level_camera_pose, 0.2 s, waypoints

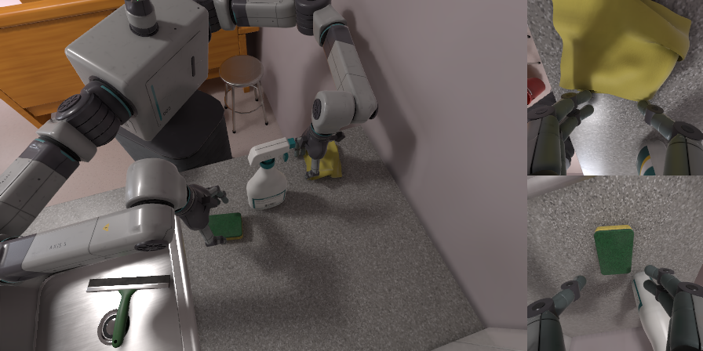R -108 600 199, 32 95 7, -10 -4 99, 81, tips 0 -50 145, 12 49 147, -12 48 147. L 117 674 399, -13 99 -1, 23 2 -97, 62, tips 0 40 145, 12 -41 146, -12 -38 146. Camera 1602, -1 88 47, 100 1 0
R473650300532595507490496599081t500500500i500500500m500500500 L529668350487599499523502403062t500500500i500500500m500500500

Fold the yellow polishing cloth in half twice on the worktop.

R473650300532595507489497599081 L529669350487599497523500403065t500500501i500497500m500499500
